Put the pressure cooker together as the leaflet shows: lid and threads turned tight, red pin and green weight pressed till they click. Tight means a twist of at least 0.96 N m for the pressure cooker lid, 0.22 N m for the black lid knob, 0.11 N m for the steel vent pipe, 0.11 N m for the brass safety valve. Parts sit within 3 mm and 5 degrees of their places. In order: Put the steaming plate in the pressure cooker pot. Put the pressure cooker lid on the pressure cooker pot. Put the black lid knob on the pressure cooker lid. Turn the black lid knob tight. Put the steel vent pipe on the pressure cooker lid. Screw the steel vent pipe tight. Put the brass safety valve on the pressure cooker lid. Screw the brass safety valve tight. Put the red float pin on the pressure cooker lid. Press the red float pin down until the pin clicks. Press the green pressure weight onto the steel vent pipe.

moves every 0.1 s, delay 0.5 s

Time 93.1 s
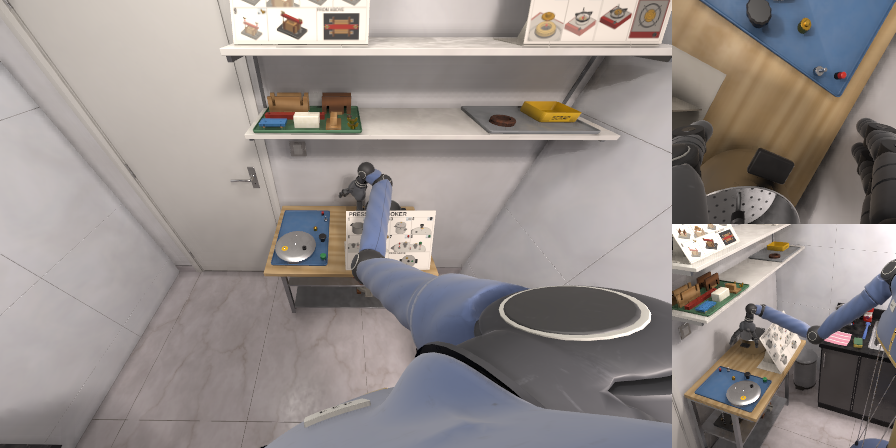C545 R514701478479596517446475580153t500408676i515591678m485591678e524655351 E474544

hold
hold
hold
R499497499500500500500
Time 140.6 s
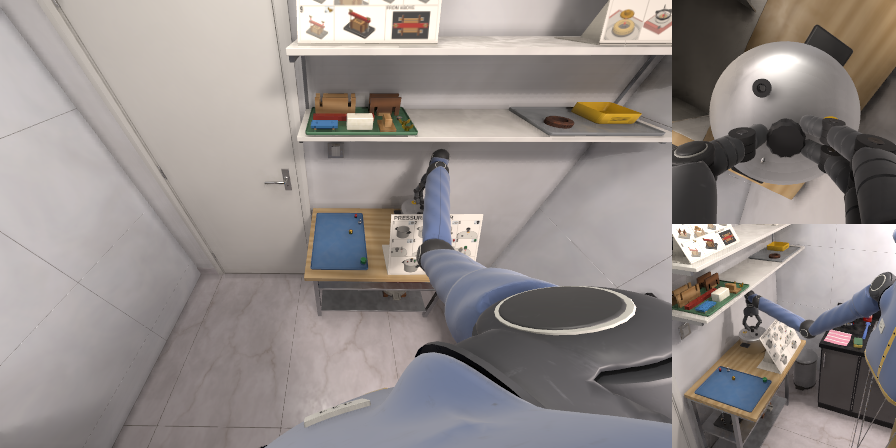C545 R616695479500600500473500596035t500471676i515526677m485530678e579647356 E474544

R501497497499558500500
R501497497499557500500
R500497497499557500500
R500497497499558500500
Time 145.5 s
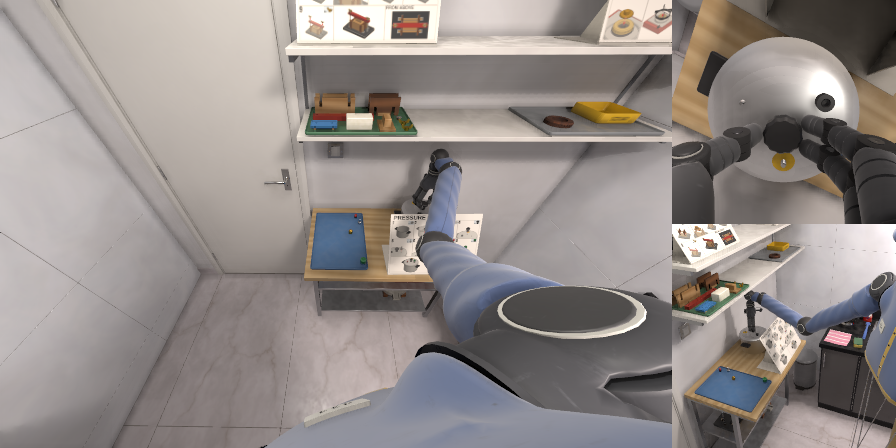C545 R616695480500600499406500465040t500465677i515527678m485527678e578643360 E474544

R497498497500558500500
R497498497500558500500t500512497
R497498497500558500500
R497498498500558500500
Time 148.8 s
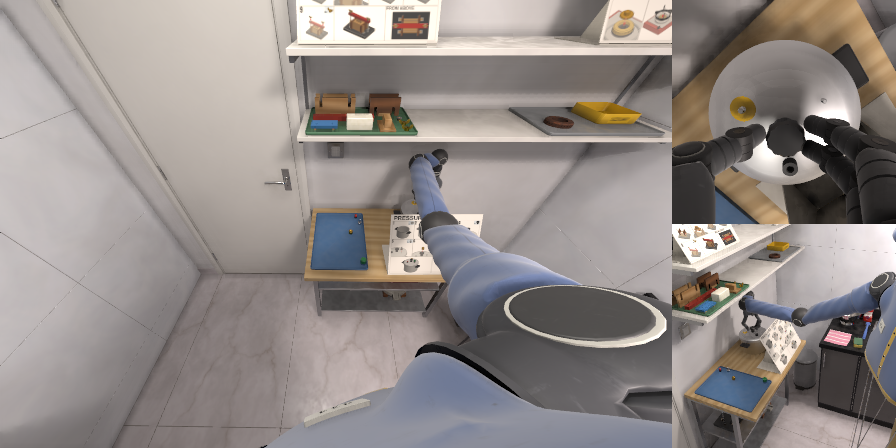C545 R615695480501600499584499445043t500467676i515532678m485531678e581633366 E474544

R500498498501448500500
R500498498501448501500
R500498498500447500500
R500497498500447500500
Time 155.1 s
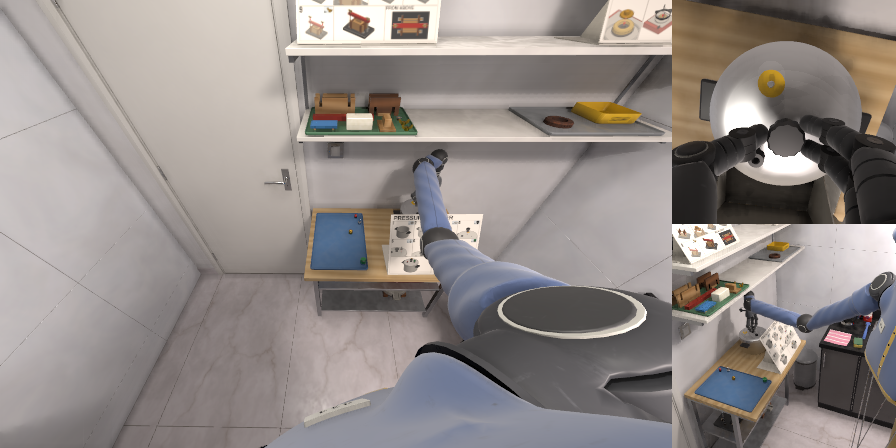C545 R614695480500600500600500503034t500472676i515526678m485530678e581640362 E474544

R501495498500517500500
R501495498500517500500
R501495498500517500500
R501495498500517500500
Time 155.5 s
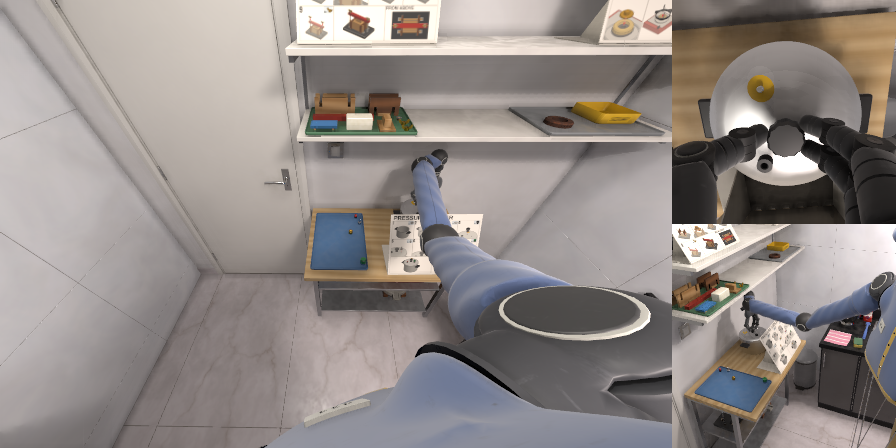C545 R615695480500600500598500479034t500472676i515526678m485530678e581637364 E474544

R501495498500517500500
R501495498500516500500
R500495497500512500500
R500495496500509500500
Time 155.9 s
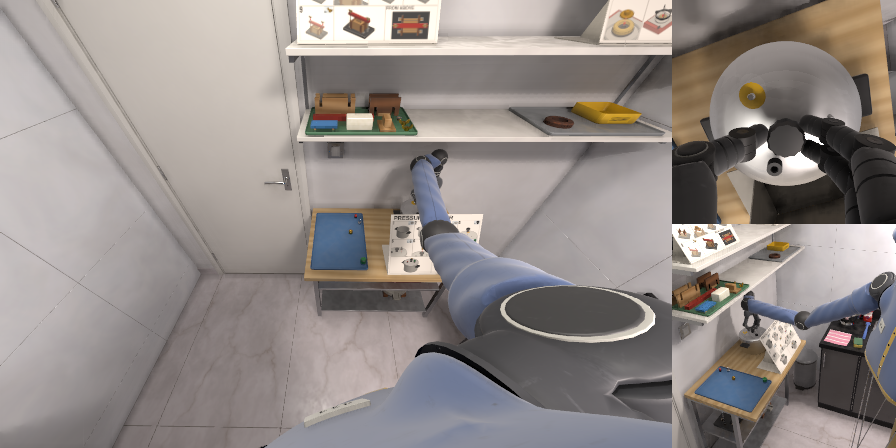C545 R615695480500600500590500456034t500472676i515526678m485530678e580635366 E474544

R500496496500507500500
R500496496500507500500
R498497497500499500500
hold
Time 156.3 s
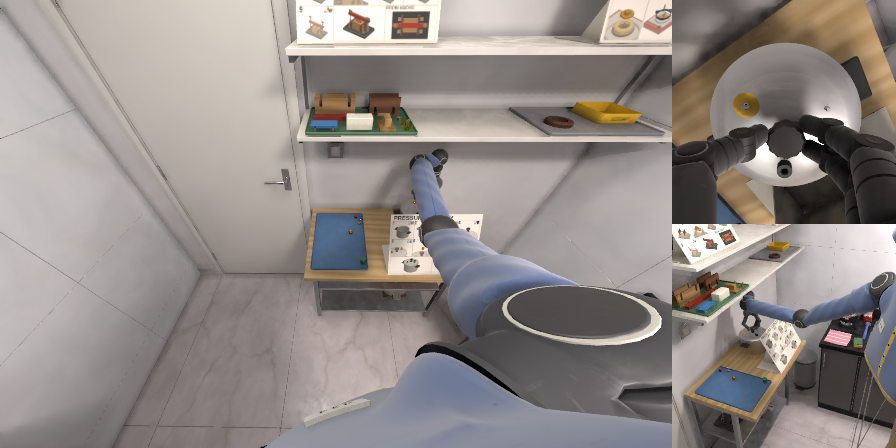C545 R615695480500600500579500439033t500472676i515525678m485531678e580632368 E474544

R498497496500499500500t500513496m500486496
hold
hold
R498497497
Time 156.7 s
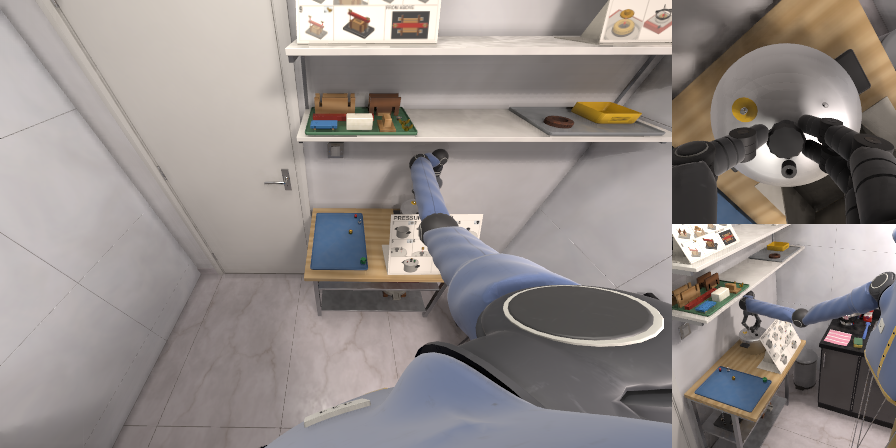C545 R615695481500600500576500435033t500473676i515525678m485531678e579631368 E474544

hold
hold
hold
Rt500511496i500492497
Rt500505499i500496499m500493499
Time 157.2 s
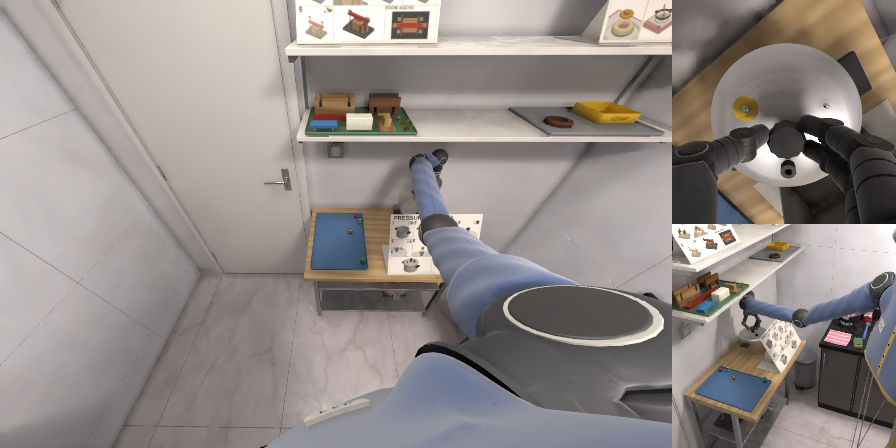C545 R615695481500600500576500436033t500473676i515525678m485531678e579631368 E474544

R499496496t500499500i500501500m500500501
Rt500498500i500502500m500502500
Rt500497500i500503500m500503500
Rt500497500i500503500m500503499
Rt500493500i500509499m500506499
Rt500493500i500509499m500504499
Ri500508500m500501500
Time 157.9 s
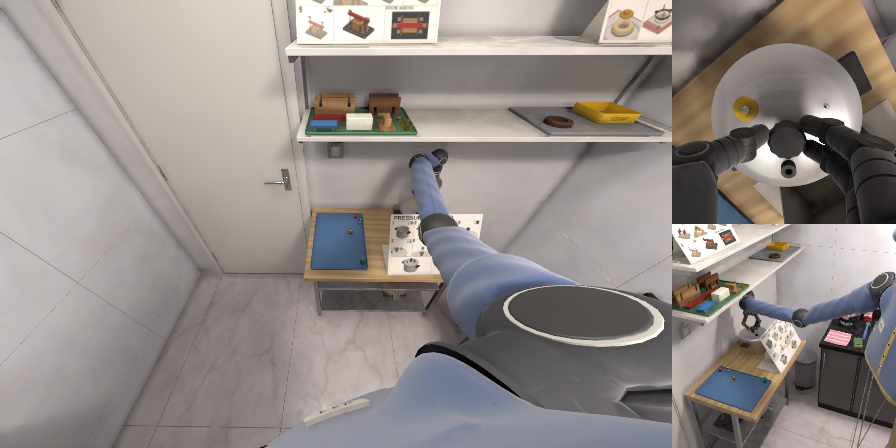C545 R615695481500600500576500436036t500472676i515527678m485533679e579631368 E474544

R500497497i500502500m500498500
hold
Rt500499501
R500496497
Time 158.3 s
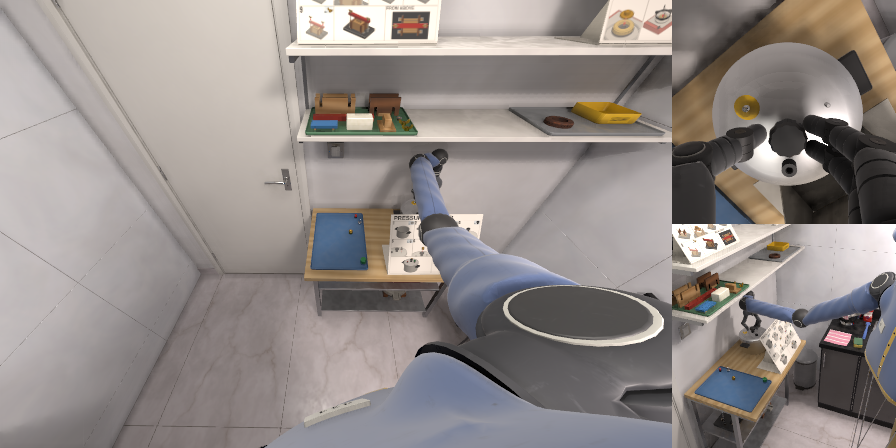C545 R615695481500600500577500436046t500467676i515533678m485537678e579631368 E474544

hold
hold
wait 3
R501496497
hold
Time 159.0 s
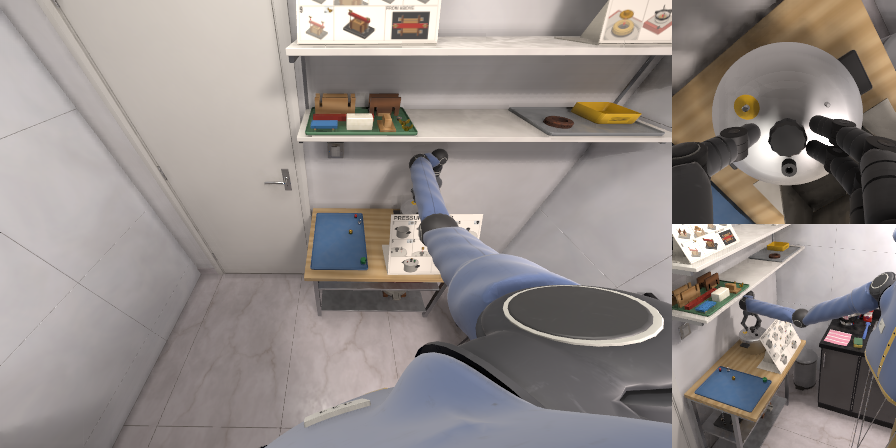C545 R615695481500600500577500436053t500462677i515537678m485537678e580631368 E474544

hold
R500495497
R498484497
R496473497501499500500e509500498
R490474496502494500500e507509492
R482484495504487500500e498516489
R473491495507480499500e488523487
R464496495509475498500t500505500i500497500m500496500
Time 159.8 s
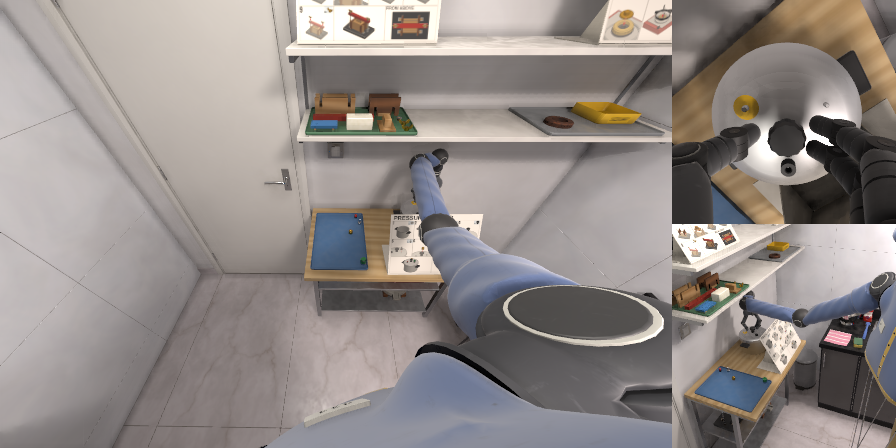C545 R615694481500600500577500436053t500462677i515537678m485537678e581631368 E474544

R455500496509473497500t500513500i500489500m500488500
R450504497508472496500i500489500m500488500
R450508498507472496500t500513500i500489500m500488500
R454511499506472495500t500506500i500490500m500495500
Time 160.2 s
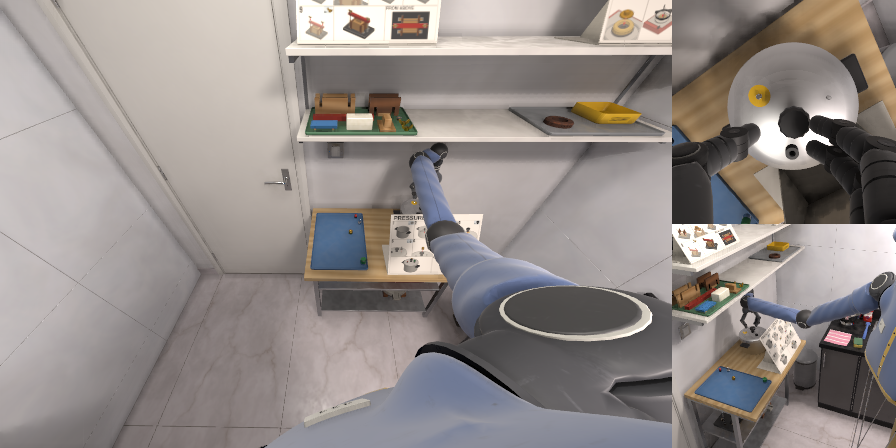C545 R609686480500600504584502446053t500462677i515537678m485537678e584639361 E474544

R460512501505471494500t500505500i500496500m500495500
R465513502504469493500i500496500m500496500
R466514502503468492500t500503499i500499500m500498500
R465516503501468492500t500507498i500496499m500495499
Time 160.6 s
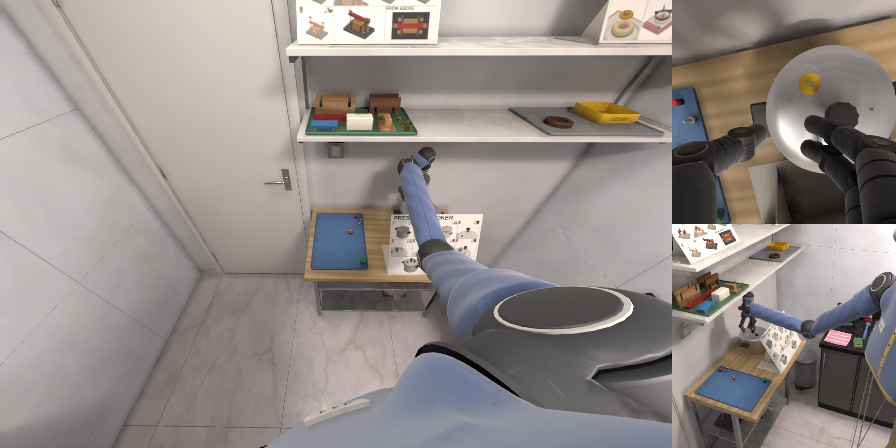C545 R591688480501599516599502484031t500474677i515528678m485526678e574653353 E474544

R463518504499468492500t500499500i500498500m500499500
R460520505498468493500t500498500
R459521505496468494500t500496501
R457521506494468494500
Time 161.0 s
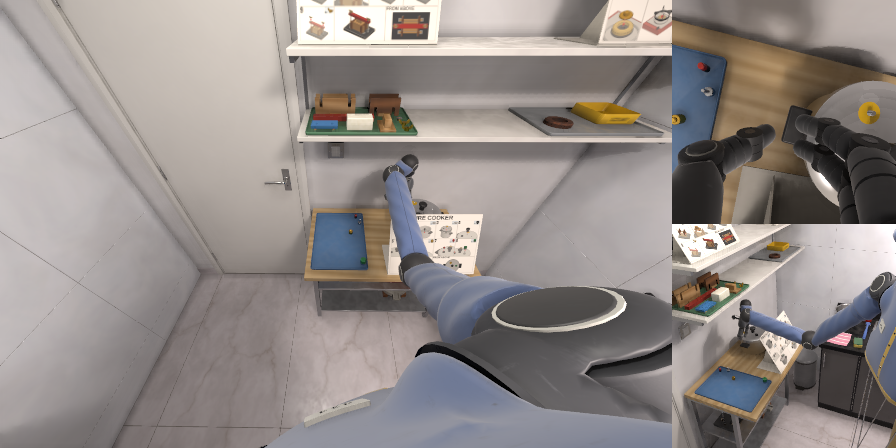C545 R575694481500597523596493527019t500480677i515521678m485520678e560660348 E474544

R460520506493469495500
R461519505492470496500
R464517504492472498500
R469514503492475499500
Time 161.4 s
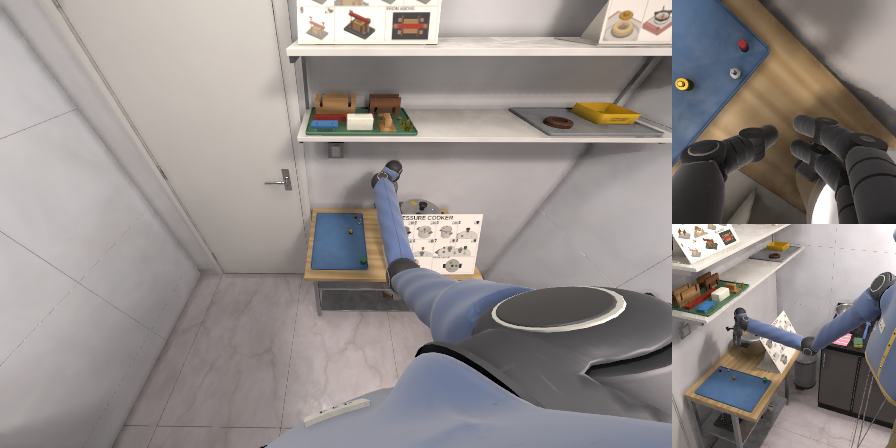C545 R559703483500598520572486568016t500480676i515519678m485519678e551661347 E474544

R476511502494480500500
R482507502496486500500
R490503500498492500500
hold
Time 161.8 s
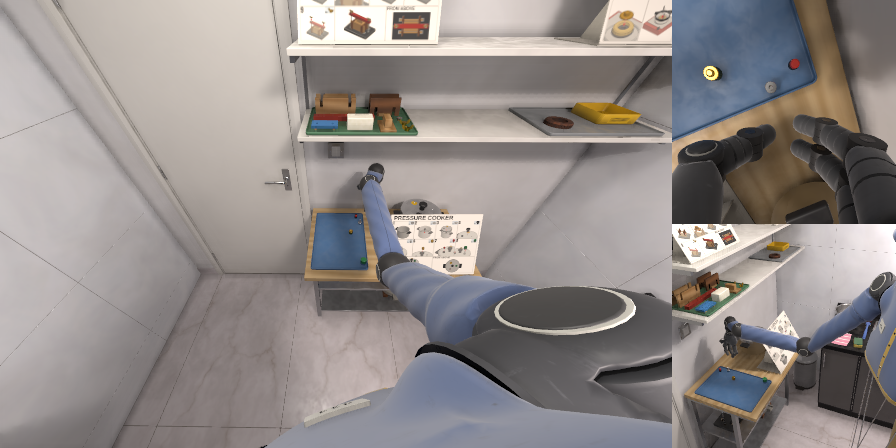C545 R542712486501600509534491594017t500479677i515519678m485519678e544656353 E474544

R500498498500500501500
hold
hold
hold
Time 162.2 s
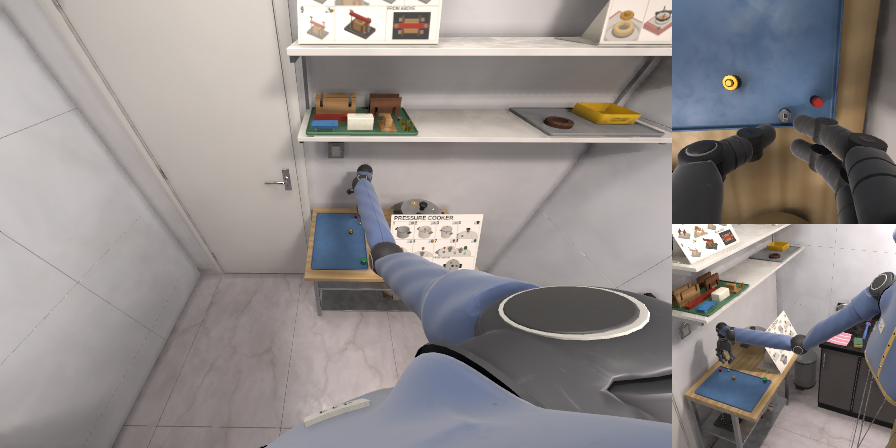C545 R533718487501600500508500600017t500479677i515519678m485519678e540650358 E474544

R500498498
R500504498500498500500
R500515499500493499500
R499523500500492499500
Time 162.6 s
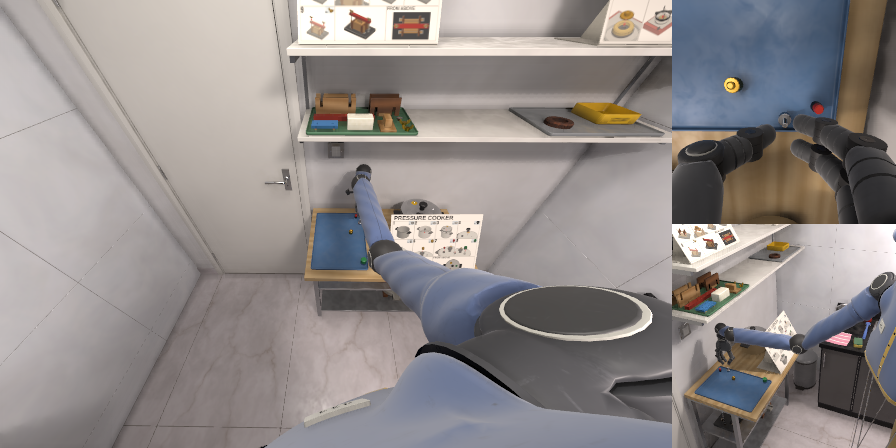C545 R532718487500600500507500600017t500479677i515519678m485519678e540650358 E474544

R499525500500494500500
R499521499501497500500
R500516498
R500509498
hold
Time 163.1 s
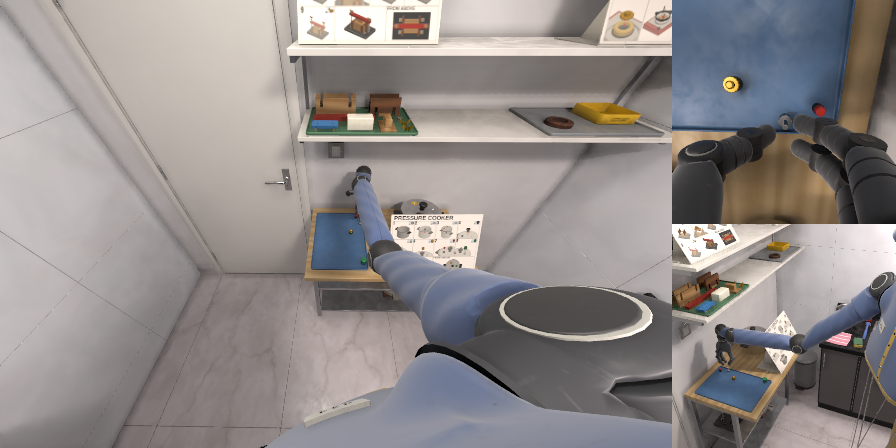C545 R532722487501600499501500600017t500479677i515519678m485519678e539650358 E474544

hold
R500498498
hold
hold
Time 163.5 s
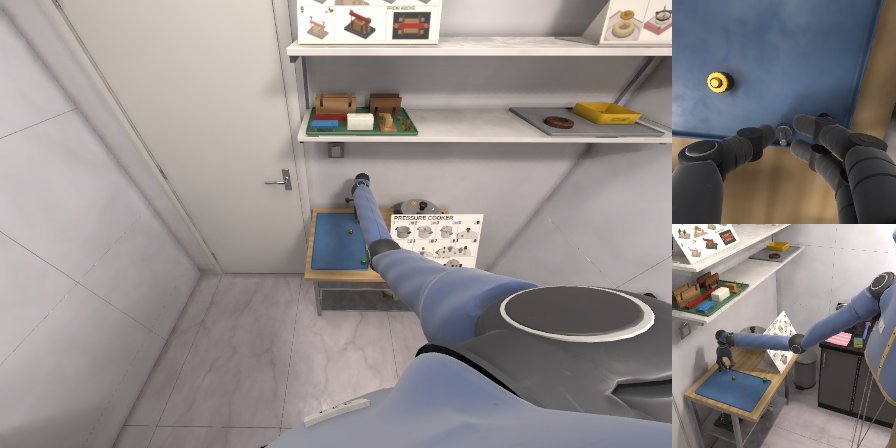C545 R532732487501600500497500600017t500479677i515519678m485519678e539650358 E474544

hold
R500498500
hold
hold
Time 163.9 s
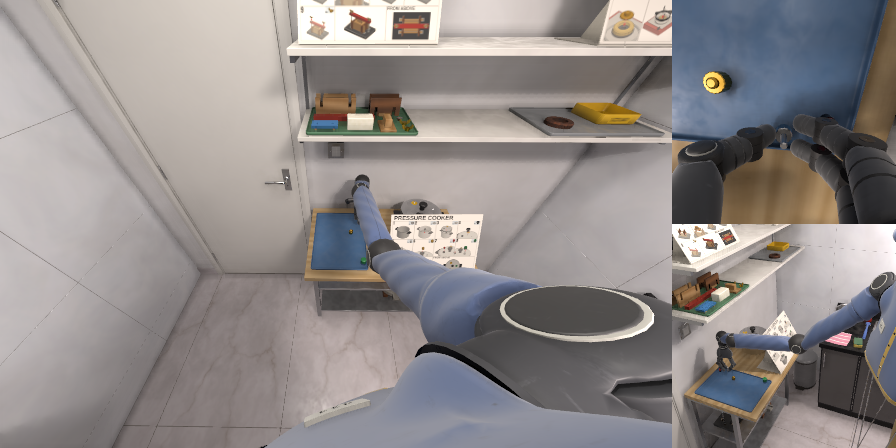C545 R532732487501600500497500600017t500479677i515519678m485519678e538650358 E474544

hold
Rt500504500i500497500m500496500
Rt500505500i500496500m500495500
Rt500505500i500496500m500495500
Rt500505500i500496500m500495500
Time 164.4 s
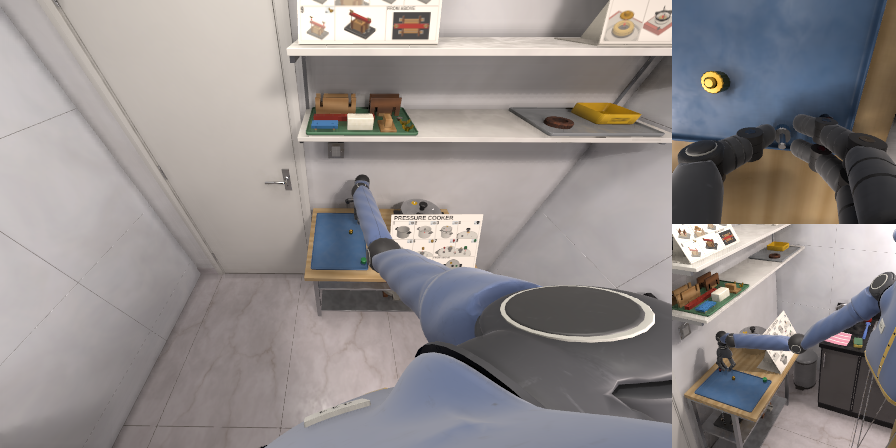C545 R532732488501600500497500600017t500479677i515519678m485519678e538649359 E474544

Rt500505500i500496500m500495500
Rt500505500i500496500m500495500
Rt500505500i500496500m500495500
Rt500500499i500496500m500500499
Rt500499499i500496500
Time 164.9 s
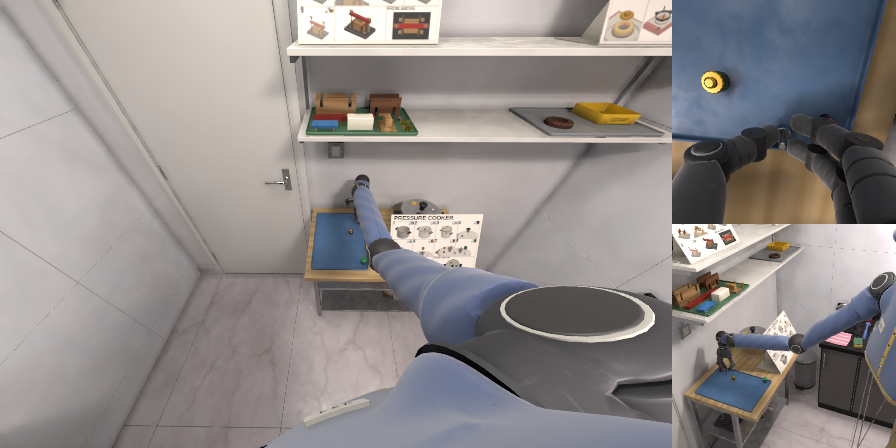C545 R532732488501600500497500600007t500485677i515515678m485514678e538649359 E474544

Rt500503499i500501500m500496499
Rt500506498i500499499m500494498
Rt500509497i500497498m500492498
Rt500509497i500496498m500490497
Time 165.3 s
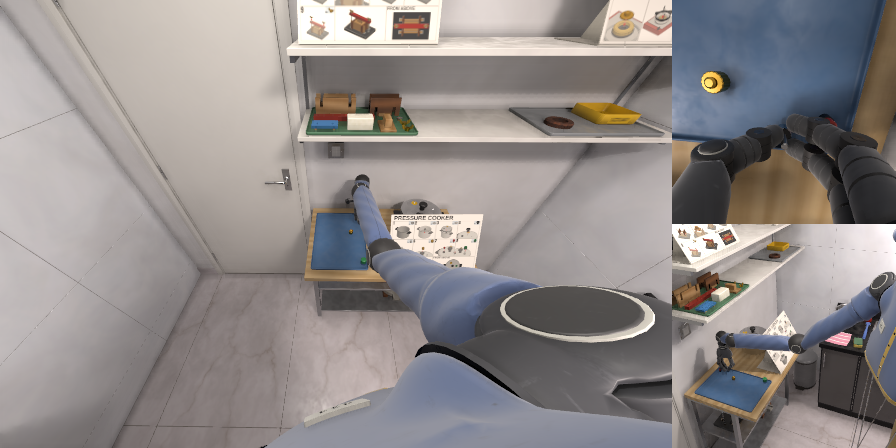C545 R532732488501600500497500600001t500488677i515511678m485512679e538649359 E474544

Rm500490496
Rm500489496
hold
hold
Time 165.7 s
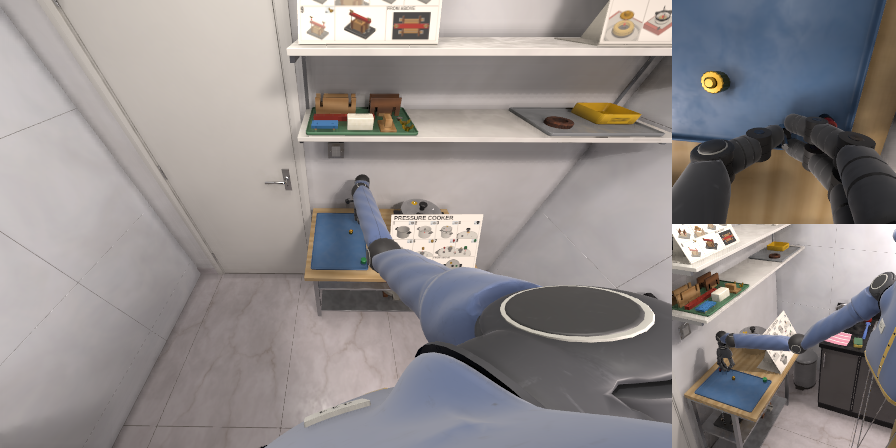C545 R532732488501600500497500600000t500490676i515509677m485512679e538649359 E474544

R497495497
R495491494
R490492490
R488496488t500504498i500501500m500491496
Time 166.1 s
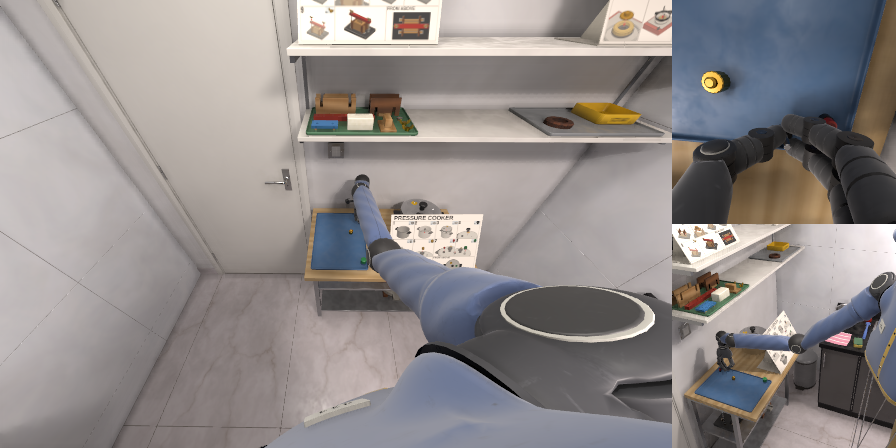C545 R532732488501600500497500600000t500491676i515507676m485512679e538649359 E474544

R490502490t500503499i500501501
R495505495t500502499i500502501m500492497
Rm500493497
Rt500502499m500495498
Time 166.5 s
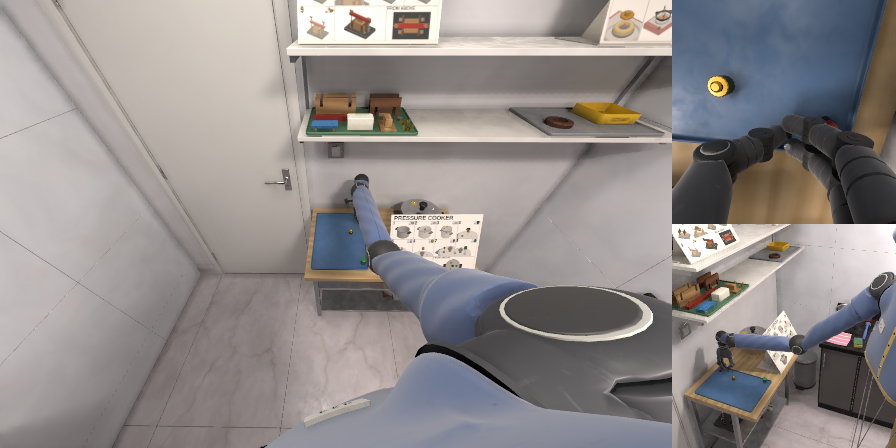C545 R530730486500600500497500600000t500491676i515507676m485512679e538652356 E474544

R500499498t500501500i500499500m500498500
Rt500499500i500500499m500501500
Rt500498500i500502500m500503500
Rt500497500i500504500m500504500
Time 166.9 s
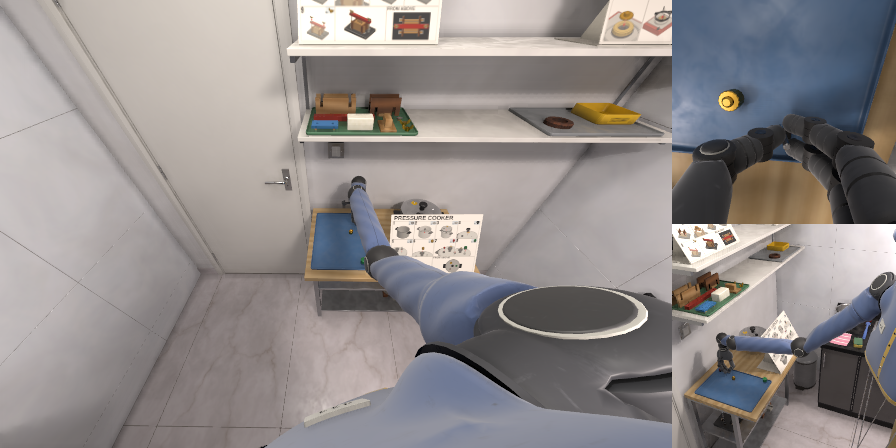C545 R528732484501600500497500600000t500490677i515508677m485512679e537653355 E474544

Rt500496500i500505501m500505500
Rt500486500i500513501m500510500
Rt500485499m500509499
Rt500491499m500506499
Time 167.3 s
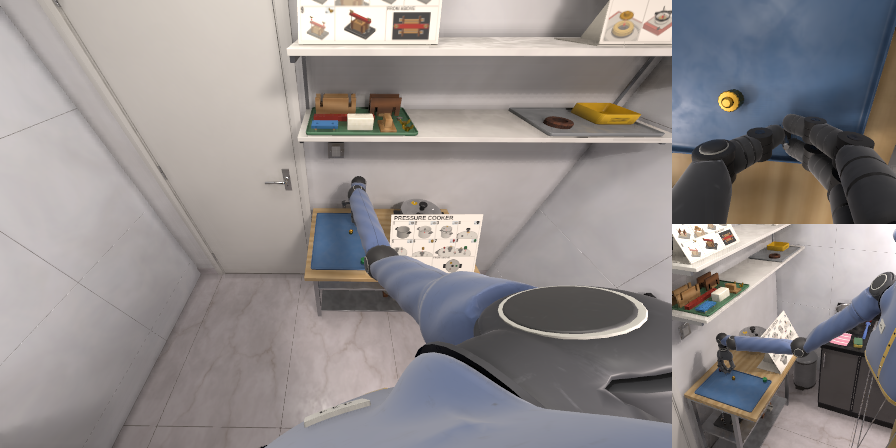C545 R528732484501600500497500600000t500488677i515508676m485513679e537654355 E474544

Rt500498500i500505501
hold
R503498497
R506498496
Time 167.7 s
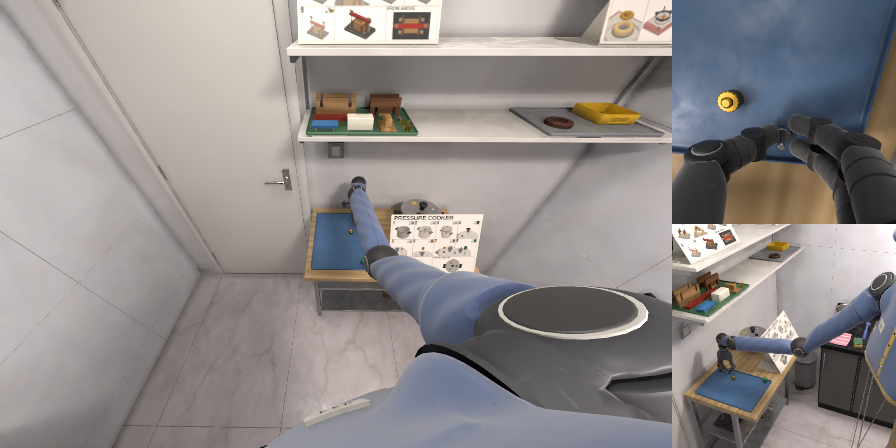C545 R528732483501600500497500600021t500477677i515519677m485521679e537654354 E474544

R506498497
hold
hold
hold
R499504497
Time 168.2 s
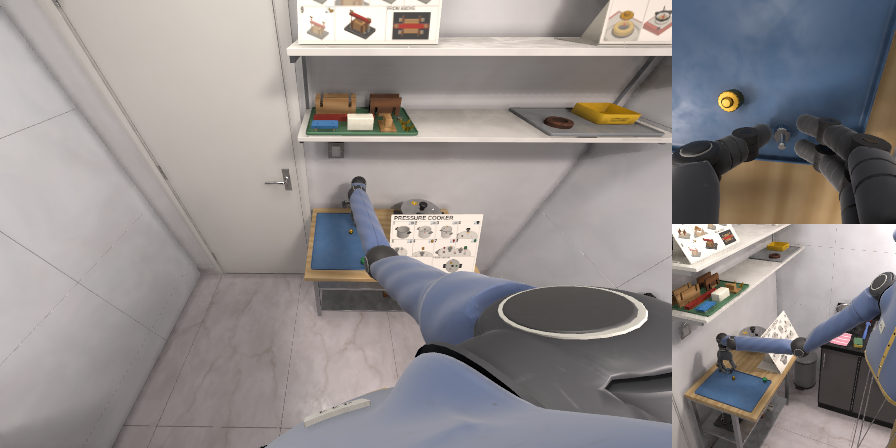C545 R528732483501600500497500600026t500475677i515523678m485523678e538654354 E474544

R500509496
R500507496
hold
hold
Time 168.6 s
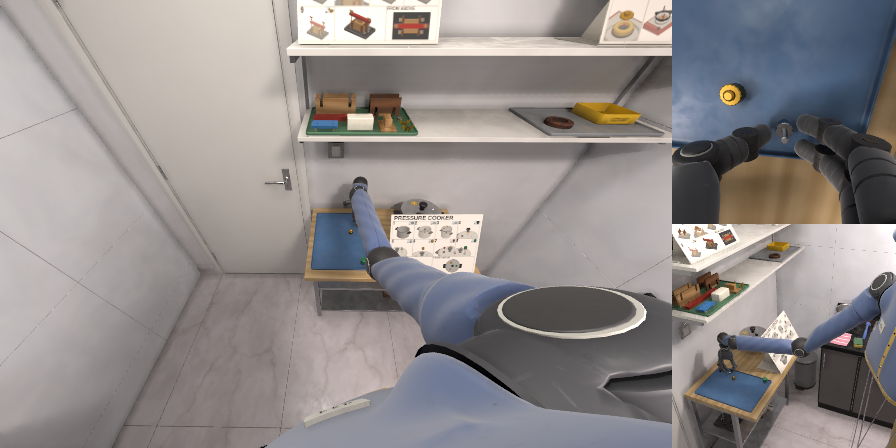C545 R529732483501600500497500600026t500475677i515523678m485523678e538654354 E474544

hold
R500499498
Rt500505500i500495500m500496500
Ri500494500m500495500
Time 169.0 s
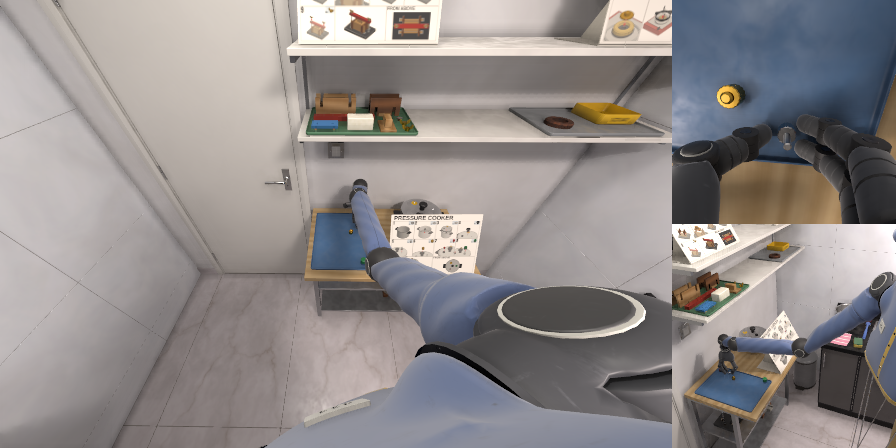C545 R529735482501600500497500600026t500475677i515523678m485523678e538655353 E474544

Rt500505500m500495500
Rt500506500i500494500m500495500
Rt500506500i500495500m500495500
Rt500506500m500495500
Rt500504498i500497499m500498499
R500499499t500507497i500496498m500497498
Rt500508496i500495498m500496498
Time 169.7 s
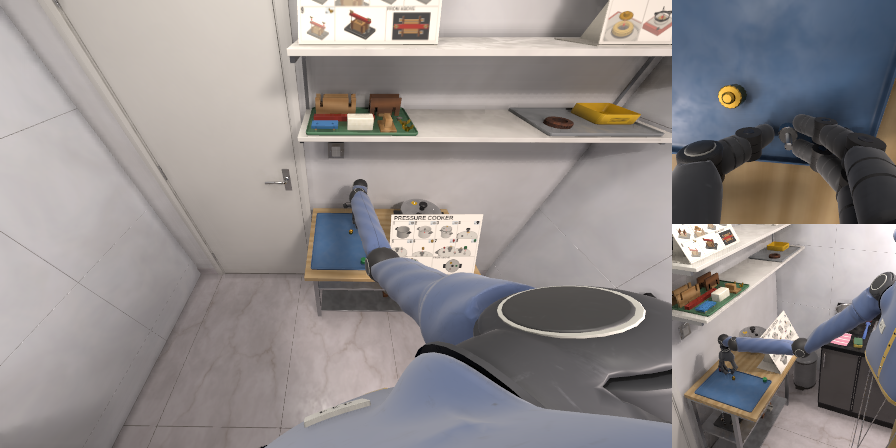C545 R529735482500600500497500600018t500478677i515518678m485519678e538655354 E474544

R499498499t500508497i500495498m500495498
hold
hold
Ri500495498
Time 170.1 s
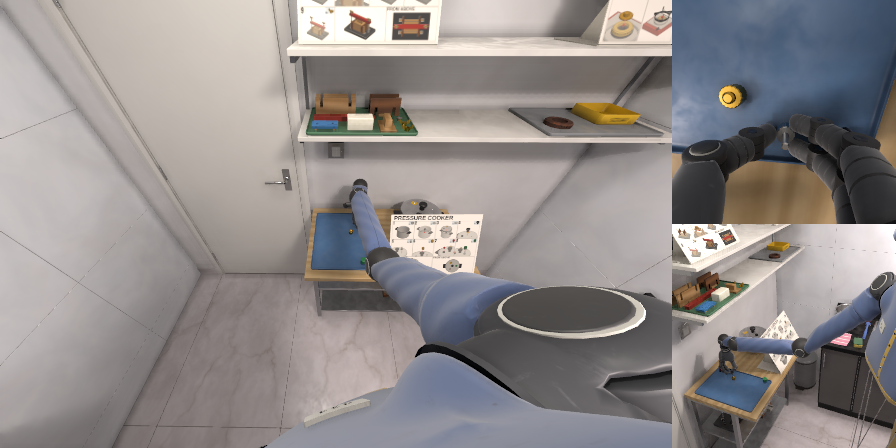C545 R529735482501600500497501600013t500480677i515515678m485516678e538655354 E474544

R500496499
R500488499
R500479498
R501467498
